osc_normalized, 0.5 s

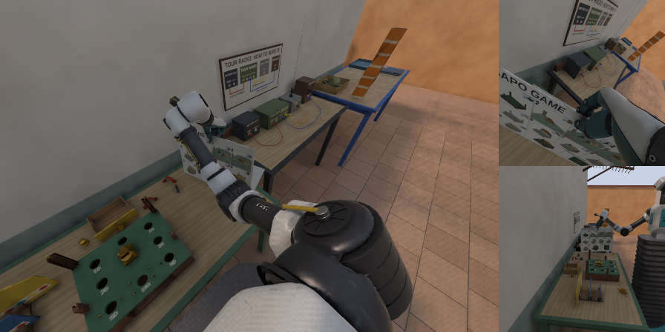R 572 -369 360, 13 8 -99, 30 -95 -4, 0, tips 16 41 124, 24 53 125, 8 52 126, -10 43 56, -22 42 51. Base. Head -46 46. Camera 49 -62 793, 48 -50 -72, -72 -70 0

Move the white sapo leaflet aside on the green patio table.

[0.090, -0.139, -0.005, -0.001, -0.006, -0.387, 1.00, 0.000, 0.000, 0.000, 0.000, 0.000, 0.000, 0.000, 0.000, 0.000, 0.000, 0.000, 0.000, 0.000, 0.000, 0.000, 0.000, 0.000, 0.000, 0.000, 0.000]
